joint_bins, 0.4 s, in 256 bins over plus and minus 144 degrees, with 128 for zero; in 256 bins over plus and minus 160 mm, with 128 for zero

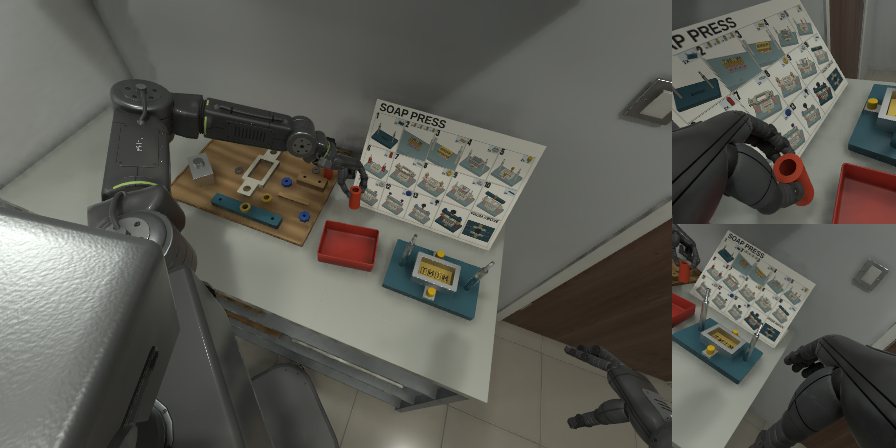R joints 62 54 -48 98 95 -68 -5, 542 -187 251, -10 26 -96, 72 68 12, 81, tips 13 -10 103, 18 89 104, 3 90 105, -11 90 102, -24 88 86. L joints 93 87 -111 108 91 -28 31, 489 356 139, 3 -45 -89, -100 -8 0, 22, tips 12 -23 104, 20 -58 105, 5 -58 105, -9 -35 47, -18 -35 43. Torso joints 791. Base. Camera 187 -57 753, 29 47 -83, 88 -47 4

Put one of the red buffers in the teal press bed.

128 128 128 128 128 128 128 255 128 128 128 128 128 128 128 128 128 128 128 128 128 128 128 133 117 127 129 117 124 147 24 128 128 128 128 128 128 128 128 128 128 128 128 128 128 128 128 128 128 128
